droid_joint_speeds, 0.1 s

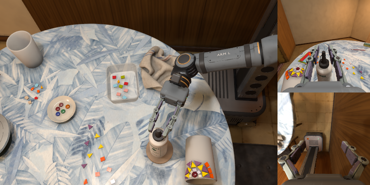R joints 24 0 87 0 -111 0, 532 -216 1015, 0 0 -100, 0 -100 0, 106. L joints -18 24 87 -73 -71 -68, 381 574 1006, 33 95 0, 95 -33 0, 30. Torso joints 893. Camera 367 814 1742, 10 -43 -90, -99 -10 -6

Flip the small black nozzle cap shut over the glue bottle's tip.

[0.00, 0.00, 0.00, 0.00, 0.00, 0.00, 0.00, -0.04, 0.05, 0.10, 0.07, -0.03, -0.05, 0.71, 0.000]
